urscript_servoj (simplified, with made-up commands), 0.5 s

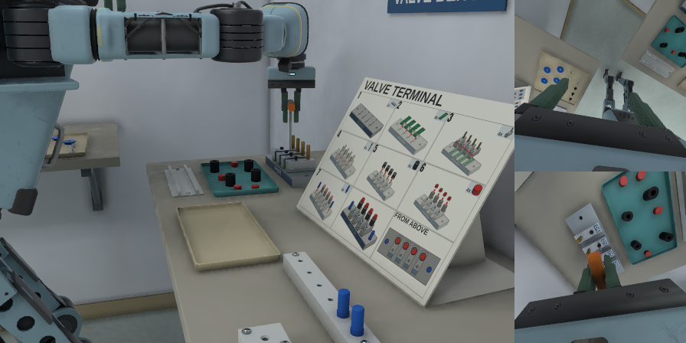R joints 111 19 -88 63 -92 91 -16, 621 -147 149, 0 0 -100, -86 51 0, 15. L joints 10 127 45 121 -45 92 -129, 330 279 390, 0 0 -100, 0 -100 0, 110. Torso joints 442. Base. Camera -84 -1206 381, 48 83 -28, 87 -50 -1
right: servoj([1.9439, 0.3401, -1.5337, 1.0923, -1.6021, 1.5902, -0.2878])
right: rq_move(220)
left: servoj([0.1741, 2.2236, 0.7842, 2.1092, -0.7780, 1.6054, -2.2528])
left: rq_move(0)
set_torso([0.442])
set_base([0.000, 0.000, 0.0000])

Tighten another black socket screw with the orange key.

right: servoj([1.9434, 0.3560, -1.5330, 1.1106, -1.6024, 1.5903, -1.4211])
right: rq_move(255)
